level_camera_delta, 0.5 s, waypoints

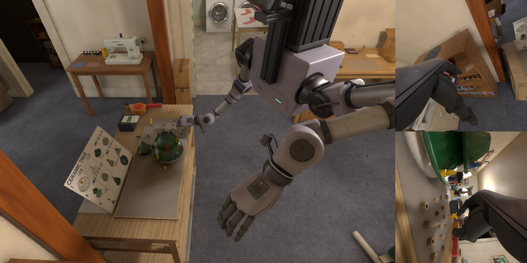R -159 1039 1192, -53 60 59, -84 -34 -41, 16, tips 15 25 125, 22 68 126, 5 43 74, -11 40 66, -27 37 59. L 93 530 276, 0 100 0, 89 0 45, 96, tips 15 12 123, 26 -105 124, 5 -106 125, -16 -106 122, -40 -102 103. Base. Camera 1996, -2 68 73, 100 4 0

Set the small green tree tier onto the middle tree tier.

R466488482500500500499t500500500i500500500m500500500r500500500l500500500 L500500500
